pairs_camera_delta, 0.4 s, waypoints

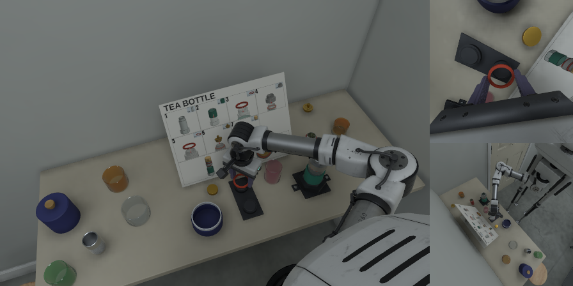R 88 119 1033, 6 61 79, -84 -39 37, 54. Base. Camera 951, -6 -61 -79

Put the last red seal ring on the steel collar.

position x=+59 y=-56 z=-70 grip=-4
